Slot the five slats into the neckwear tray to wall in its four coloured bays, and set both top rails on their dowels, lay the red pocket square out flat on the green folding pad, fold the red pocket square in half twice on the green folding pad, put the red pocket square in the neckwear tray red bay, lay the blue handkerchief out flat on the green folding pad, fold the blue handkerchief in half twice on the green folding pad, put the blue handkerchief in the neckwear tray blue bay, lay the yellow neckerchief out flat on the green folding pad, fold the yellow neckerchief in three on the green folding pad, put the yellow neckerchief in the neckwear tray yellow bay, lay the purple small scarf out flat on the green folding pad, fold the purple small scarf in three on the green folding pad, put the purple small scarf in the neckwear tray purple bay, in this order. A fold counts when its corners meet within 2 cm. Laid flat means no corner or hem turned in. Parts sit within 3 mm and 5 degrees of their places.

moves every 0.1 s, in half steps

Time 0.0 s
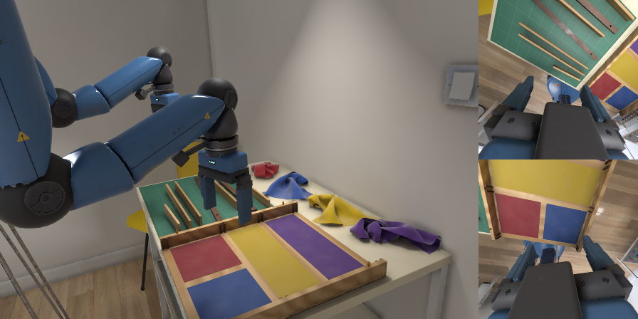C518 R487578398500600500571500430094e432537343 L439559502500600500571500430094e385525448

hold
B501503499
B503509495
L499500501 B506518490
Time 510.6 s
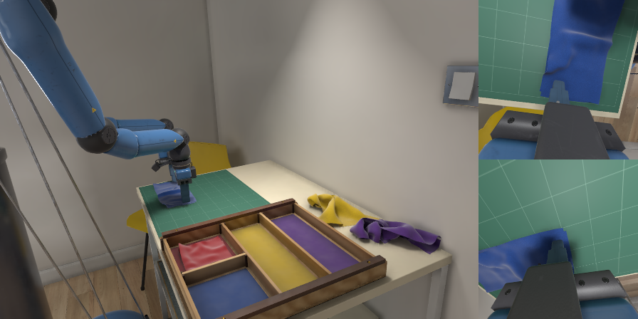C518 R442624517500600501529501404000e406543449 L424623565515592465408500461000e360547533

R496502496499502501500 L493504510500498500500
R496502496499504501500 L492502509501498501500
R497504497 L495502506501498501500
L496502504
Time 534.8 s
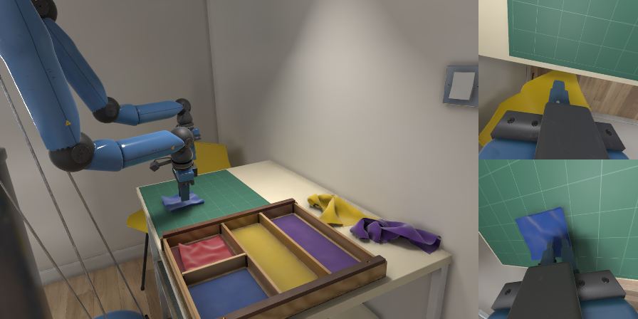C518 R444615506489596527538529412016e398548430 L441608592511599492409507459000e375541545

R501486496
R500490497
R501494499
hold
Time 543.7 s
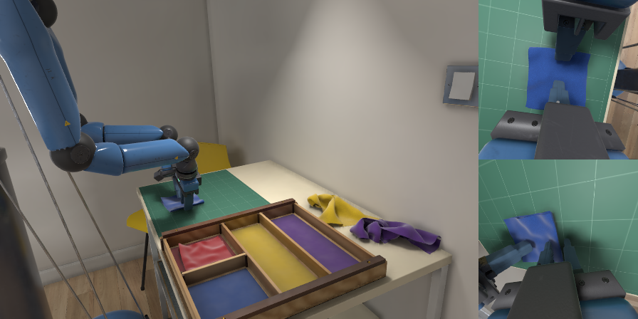C518 R446621502485594530543534416024e399548430 L438621518516591463408500460000e353549521

R500504500 L500504500
R500502500
hold
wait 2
L499502499
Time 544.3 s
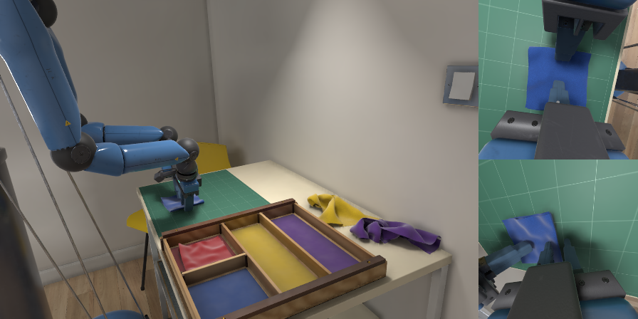C518 R446622503485594530543534416024e399548430 L438622518517591463409500460000e353549521

hold
L500502500
L500504500
hold
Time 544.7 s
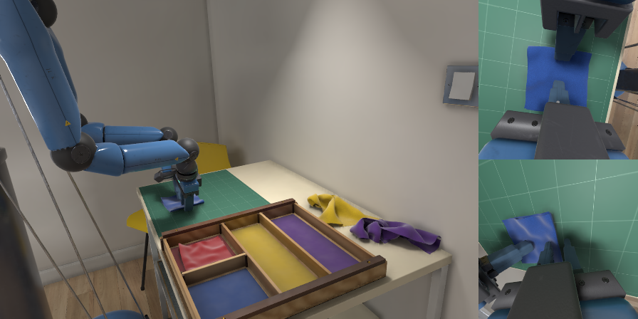C518 R446622503485594530543534416024e399548430 L438623518517591463409500460000e353549521

L500502500
L500502500
L500502500
L500502500
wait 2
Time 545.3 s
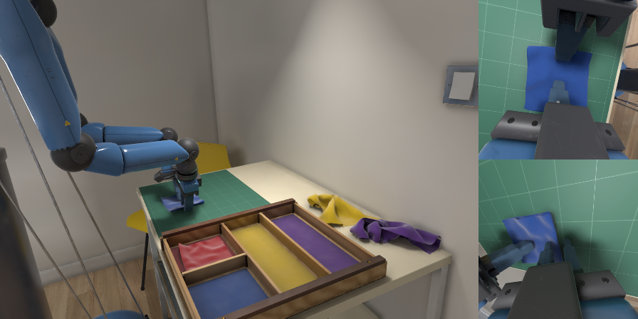C518 R446622503485594530543534416024e399548430 L438623518517591463409500460000e353549521

R500502500
R500502503
R499502504
R497502506
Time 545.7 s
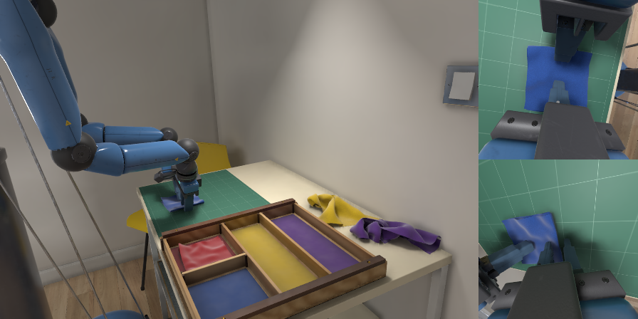C518 R445623503485594530543534416024e400548431 L438623518517591463408500460000e353549521

R496502507501500501500
R496502510
R495502512
R494502513503498500500
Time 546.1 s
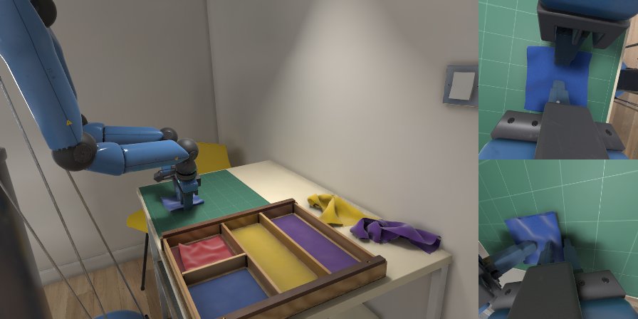C518 R445623505484594531542534416024e400548431 L438623518517591463408501460000e353549521

R496502510
R499502507501500501500
L500504500
hold
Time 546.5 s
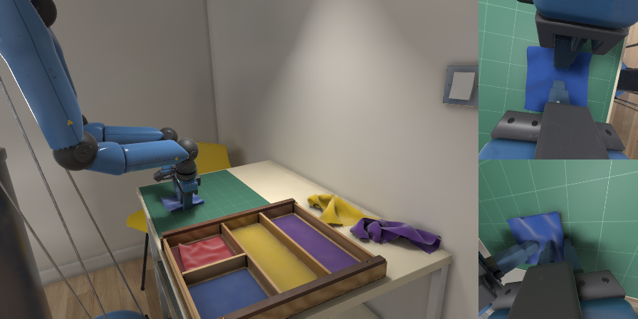C518 R444623506484594531543535417024e400548432 L438623518517591463408501460000e353549521

hold
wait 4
R499502501504500501500
R499502504506500503500
R497500506507500504500
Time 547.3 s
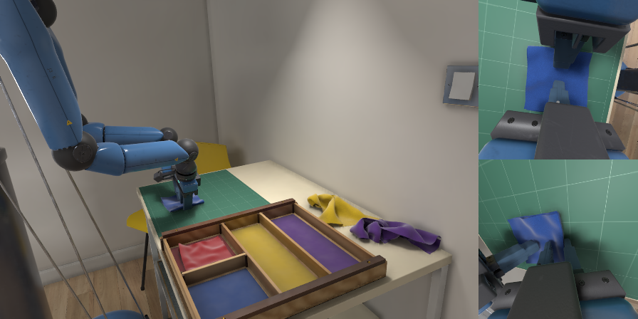C518 R444623506483593533542537417024e400548431 L438623518517591463408501460000e353549522

R497500506512500505500
R497498506512500505500
R497498506512500505500
R497498506513500506500
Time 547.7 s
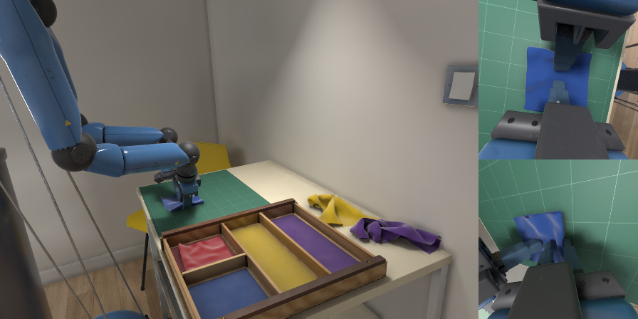C518 R443622507480589540541545421024e400548430 L438623518517591463409500460000e353549522

R497498506512500508500
R497498506510500507500
R499496507512500505500
R497496506512500505500
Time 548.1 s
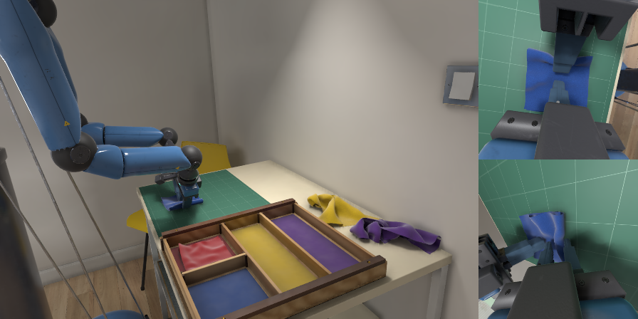C518 R443622508476584548539554425024e400548430 L438623518517591463408500460000e353549522

R497498503509500505500
R497500503507500504500
hold
R499498501501500501500
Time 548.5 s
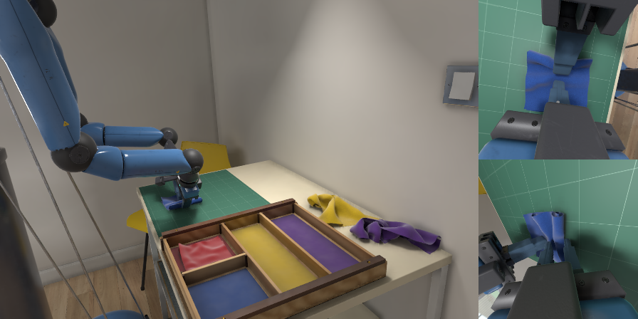C518 R442621509473581553537559428024e400548430 L438623518517591463408500460000e353549522

hold
hold
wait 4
R503500500501500501500
R503500500506500503500
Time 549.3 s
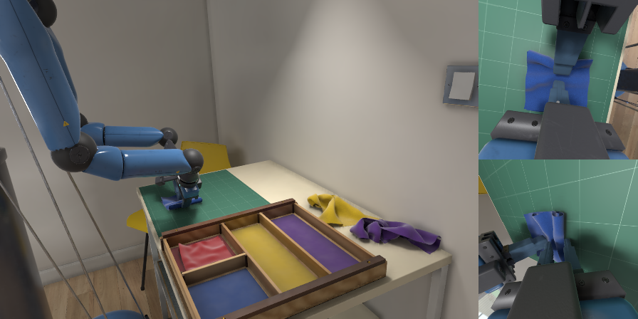C518 R442621509473580553537560429024e400548430 L438623518517591463408500460000e353549521

R500498500507500504500
R501498499509500505500
R501496499512500505500
R500496500512500505500
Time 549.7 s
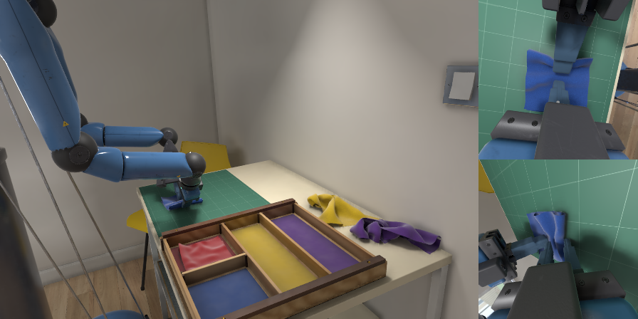C518 R443620509470575559535566433024e401548429 L438623518517591463408500460000e353549522

R500496500510500507500
R503496500510500507500
R503496500513500506500
R501496499513500506500
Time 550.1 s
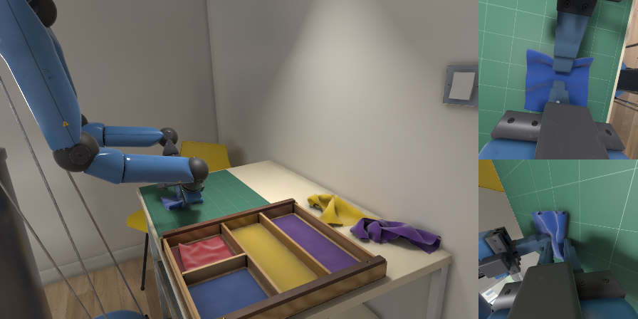C518 R443620509467568565531573439024e402548429 L438623518517591463408500460000e353549522

R501496499509502505500
R501498499507502504500
R500498500507500504500
R500498500
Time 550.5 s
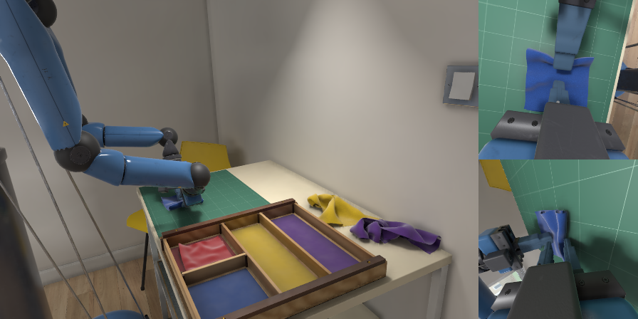C518 R443619508465563570528578444024e403548429 L438623518517591463408500460000e353549522

R500500500501500501500
hold
hold
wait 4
R500502500500500500495
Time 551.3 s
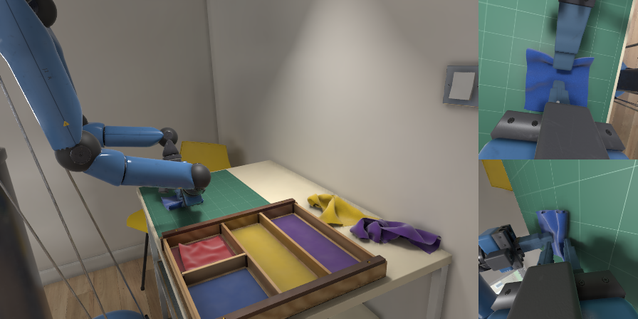C518 R443619508465562570528579445024e403548429 L438623518517591463408500460000e353549522

R501506499500500500490
R501506499
R501506499500500500488
R501506499
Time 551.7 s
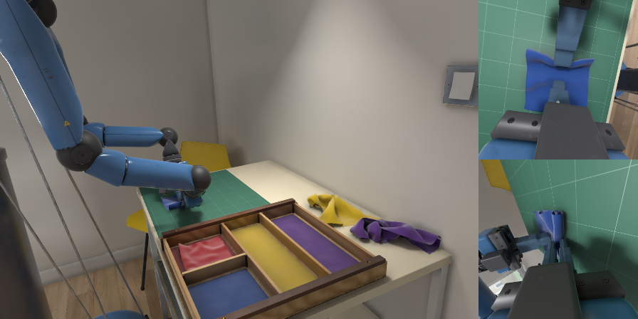C518 R443620508464562570528579445010e403548429 L438623518517591463408500460000e353549522

R503504497500500500497
R503504497
R501506499
hold
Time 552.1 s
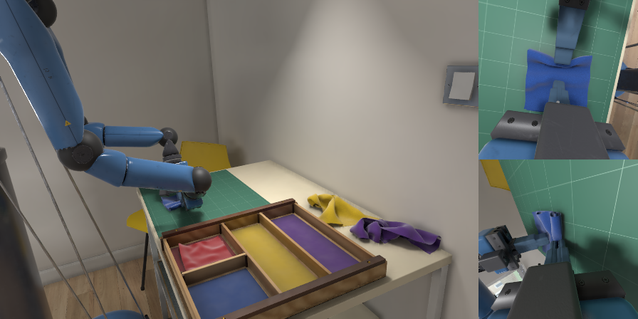C518 R443621507464562570528579445004e404548430 L438623518517591463408500460000e353549521

hold
R500500500500500500495
R501500499
R501502499
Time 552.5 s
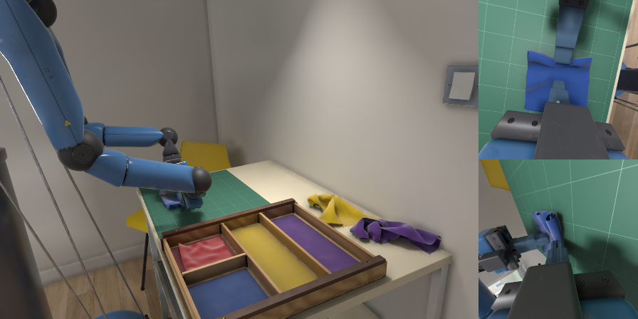C518 R443621507464562570528579445001e404548430 L438623518517591463408500460000e353549522

hold
hold
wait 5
R501500499496500499500
R503500497493500496500
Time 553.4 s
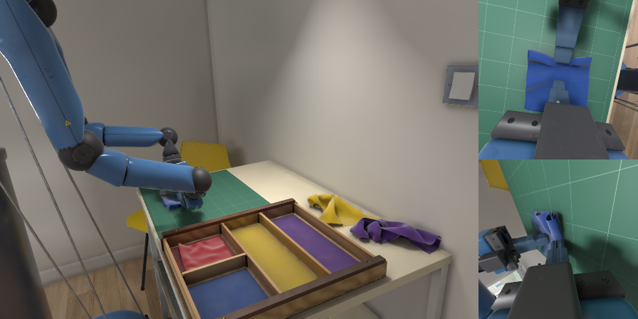C518 R444621507465563569528578444001e404548430 L438623518517591463408500460000e353549522

R504500496488500495500
R504502493485500492500
R505502491484500491500
R505502491483500492500
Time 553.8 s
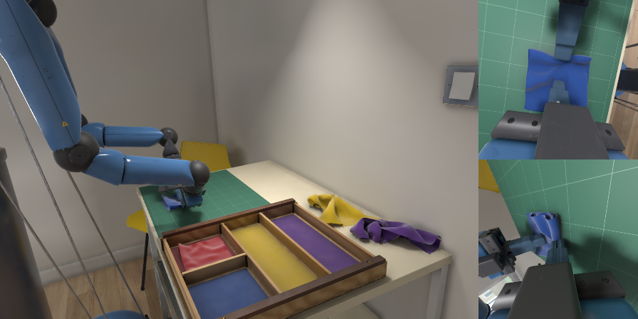C518 R444622505468571563532570436001e402548429 L438623518517591463408500460000e353549522

R505500491483498492500
R505500491483498492500
R504500496487500494500
R503500497491500495500
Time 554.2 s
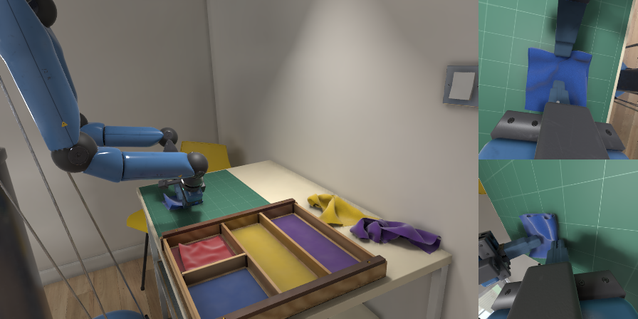C518 R445622504472580554536560429001e401548429 L438623518517591463409500460000e353549522

hold
hold
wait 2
R501500499500500500515
R501500499500500500509
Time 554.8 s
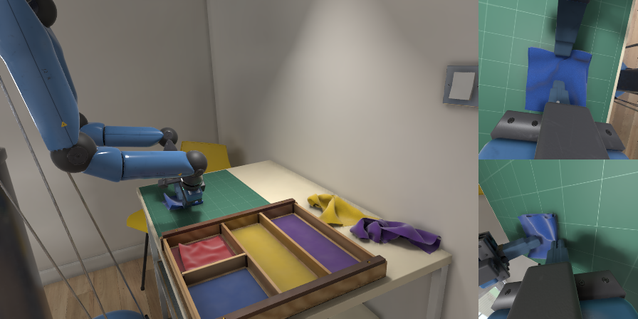C518 R445622504473581552537559428001e400548429 L438623518517591463409500460000e353549522

hold
hold
R500500500
hold
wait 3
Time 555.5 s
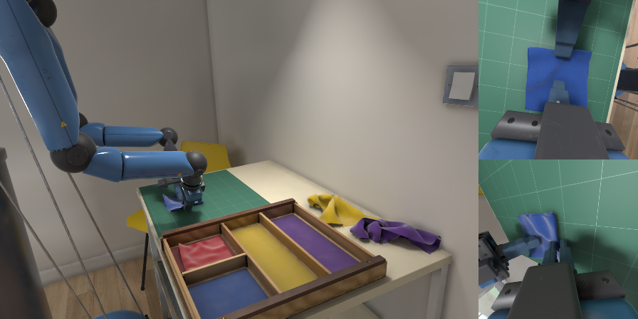C518 R445622503473581552537559428010e400548429 L438623518517591463408500460000e353549522

hold
R500498500497500500500 L499498501
R501496499494500497500 L499492501
R500494497493500496500 L500484503499500499500
R498492496491500495500 L499478504
